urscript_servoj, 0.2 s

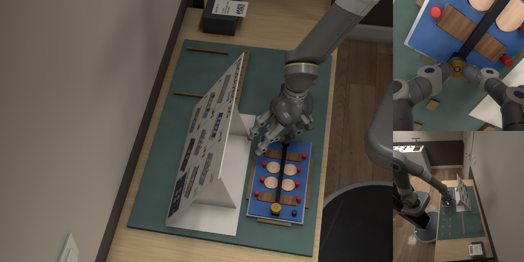R joints 0 11 26 141 -16 30 -22, 376 156 68, 5 5 -100, 67 74 7, 12, tips 0 -20 175, 30 99 175, 0 15 176, -30 95 176. Torso joints 729. Base. Camera 36 1221 1487, 32 -53 -78, -88 -47 -4
servoj([-0.0013, 0.1981, 0.4598, 2.4540, -0.2814, 0.5160, -0.3822])
rq_move(236)
set_thumb([0.000, -0.020, 0.175])
set_index([0.030, 0.099, 0.175])
set_middle([0.000, 0.015, 0.176])
set_ring([-0.030, 0.095, 0.176])
set_torso([0.729])
set_base([0.000, 0.000, 0.0000])

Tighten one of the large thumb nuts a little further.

servoj([-0.0047, 0.2046, 0.4565, 2.4532, -0.2863, 0.5139, -0.3737])
rq_move(255)
set_thumb([0.000, -0.003, 0.167])
set_index([0.030, 0.099, 0.174])
set_middle([0.000, -0.007, 0.166])
set_ring([-0.030, 0.094, 0.176])
set_base([0.000, 0.000, 0.0001])
